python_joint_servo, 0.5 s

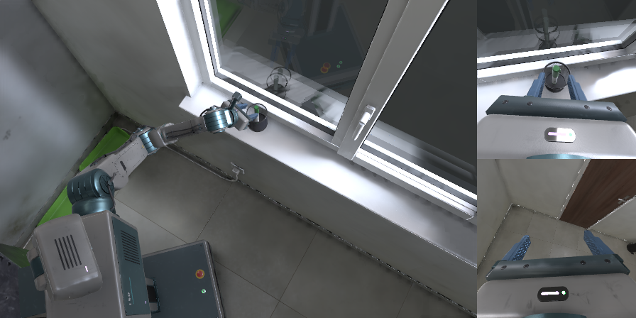R joints 37 118 122 85 -91 -137, 385 -562 552, 53 -54 -66, -47 -83 30, 110. L joints 18 38 116 14 -94 -143, 601 478 159, 61 36 -71, 50 -86 0, 46. Torso joints 880. Camera 482 -186 1546, 2 33 -94, 97 -24 -6
right.servo_j([0.643, 2.057, 2.130, 1.482, -1.593, -2.387])
right.gripper.move(0.110)
left.servo_j([0.318, 0.655, 2.028, 0.244, -1.643, -2.489])
left.gripper.move(0.046)
torso.move(0.880)

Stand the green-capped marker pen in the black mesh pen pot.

right.servo_j([0.641, 2.058, 2.129, 1.482, -1.591, -2.387])
left.servo_j([0.402, 0.711, 2.251, 0.336, -1.923, -2.418])
left.gripper.move(0.083)
